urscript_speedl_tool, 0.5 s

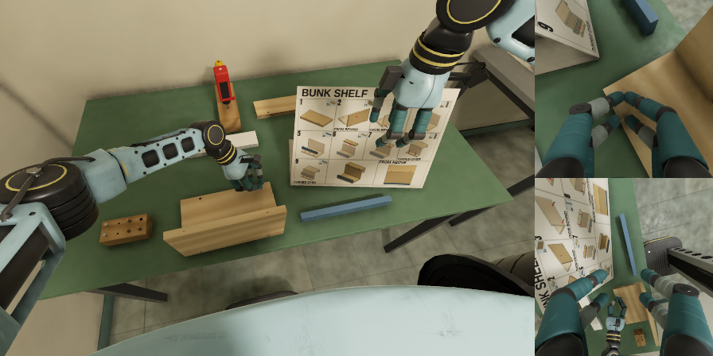R 226 333 308, 0 100 0, -3 0 -100, 43, tips 19 -30 131, 19 29 132, -19 30 131, -19 -30 131. L -38 617 350, 47 87 -10, -28 4 -96, 0, tips 19 7 131, 19 -7 130, -19 -11 131, -19 9 131. Base. Head -12 59. Camera 671, 0 86 51, 100 0 0

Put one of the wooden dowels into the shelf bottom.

speedl(in_tool([0.000, 0.000, 0.000, 0.00, 0.00, 0.00]), a=5) # right
rq_move(157) # right
set_thumb([0.000, 0.000, 0.000]) # right
set_index([0.000, 0.000, 0.000]) # right
set_middle([0.000, 0.000, 0.000]) # right
set_ring([0.000, 0.000, 0.000]) # right
speedl(in_tool([0.000, 0.000, 0.000, 0.00, 0.00, 0.00]), a=5) # left
rq_move(222) # left
set_thumb([0.000, 0.018, 0.001]) # left
set_index([0.000, -0.020, 0.001]) # left
set_middle([0.000, -0.014, 0.003]) # left
set_ring([0.000, 0.016, 0.002]) # left
set_base([0.000, 0.000, 0.000])
set_head([0.00, 0.00])
